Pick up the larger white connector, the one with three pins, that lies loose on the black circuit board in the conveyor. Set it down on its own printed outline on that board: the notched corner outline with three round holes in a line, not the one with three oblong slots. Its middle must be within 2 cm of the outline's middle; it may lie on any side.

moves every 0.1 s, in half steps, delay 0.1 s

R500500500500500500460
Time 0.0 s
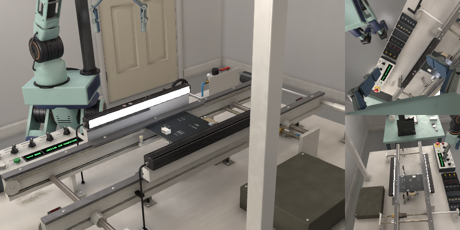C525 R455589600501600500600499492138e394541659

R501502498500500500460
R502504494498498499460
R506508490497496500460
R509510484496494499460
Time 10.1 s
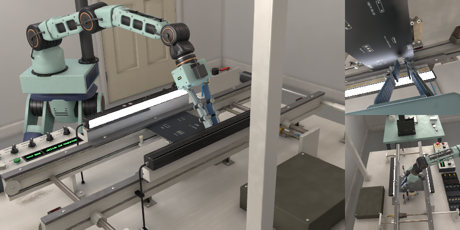C525 R524645542536584459576500565019e432583628

hold
hold
R500502500
hold
R500504500
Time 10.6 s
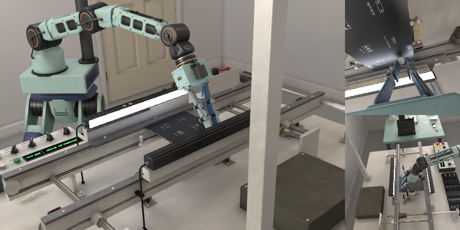C525 R524645542536584459576500565019e432583628

R500504500
R500506500
R500508500
R500506500
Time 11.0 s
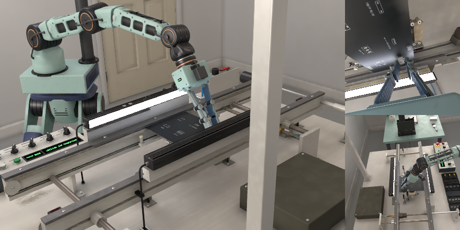C525 R524646542536584459576500565019e432584628

R500504500
hold
hold
R500502500502500501517
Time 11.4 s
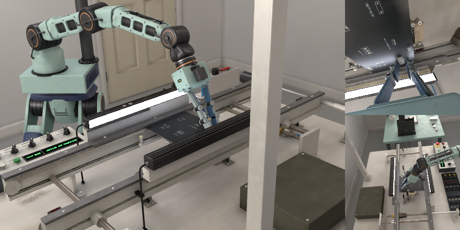C525 R524646542536584459576500565019e432583628

hold
hold
hold
hold
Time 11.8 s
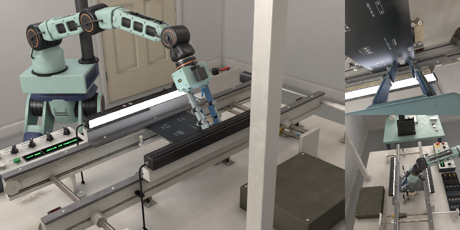C525 R524646542535584459576500565036e432585628

hold
hold
R500502500
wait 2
R499498502
R497494503
R493484505
R492474506
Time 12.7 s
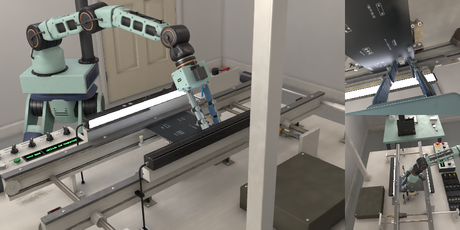C525 R523646542535584459576500565036e432583628

R489466509
R486464509
R481460510
R478458510
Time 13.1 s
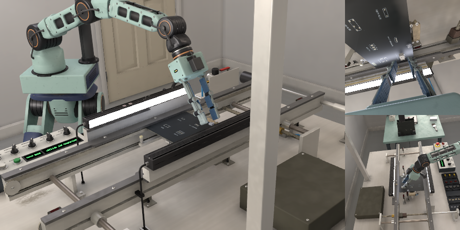C525 R521638544535584459576500565036e430575630

R474456512500500500500
R470456511
R467456508
R463460505
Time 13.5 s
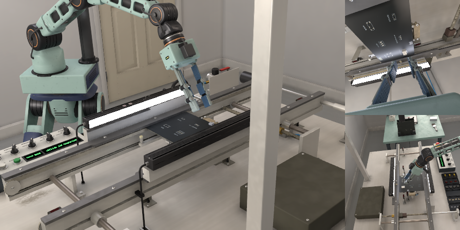C525 R515629546536584459576500565036e424564633

R460462503
R459464501
R459468501
R459472498
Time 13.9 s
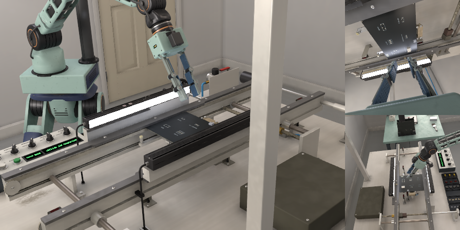C525 R505620547536584459576500565036e415553636

R461476495
R463480494
R469484496
R474486499
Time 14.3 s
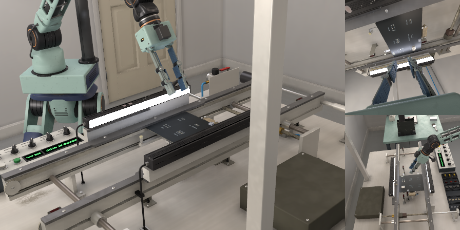C525 R497615546536584459576500565036e410547637

R480490498
R487496499
R494500498
R498500499
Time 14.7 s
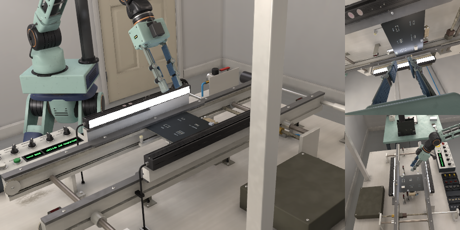C525 R494614546536584459576500565036e408546638

hold
hold
hold
hold
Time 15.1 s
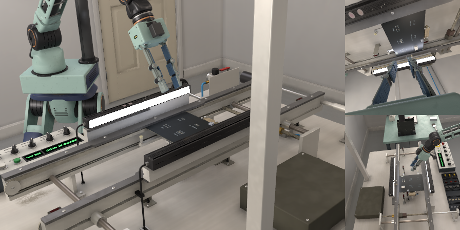C525 R494614546535584459576500565036e408546638

hold
hold
hold
hold
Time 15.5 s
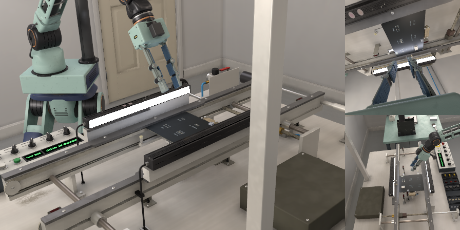C525 R494614546535584459576500565036e408546638

done
